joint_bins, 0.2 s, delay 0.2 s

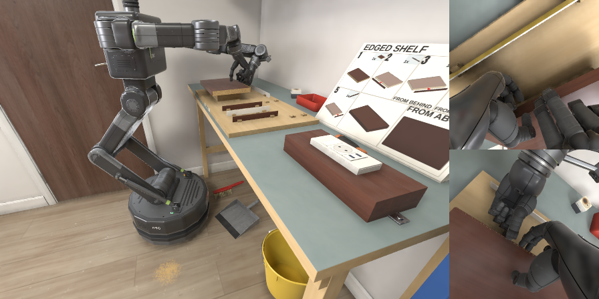R joints 91 0 -89 79 -105 79 -120, 456 127 940, -34 -5 -94, 88 34 -34, 44, tips 15 18 124, 24 76 126, 6 76 125, -10 41 66, -21 39 59. L joints 80 30 -85 54 115 -107 57, 455 172 918, -85 -48 -21, -18 -12 98, 12, tips 17 -27 106, 18 -66 108, 7 -43 74, -10 -39 65, -22 -39 59. Torso joints 287. Base. Camera 477 -1009 1147, -8 87 -49, 100 7 -3

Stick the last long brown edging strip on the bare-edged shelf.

128 122 130 112 139 137 118 112 128 128 128 128 128 128 128 128 128 128 128 128 128 128 128 128 128 128 128 128 128 128 33 128 128 128 128 128 128 128 128 128 128 128 128 128 128 128 128 128 128 128
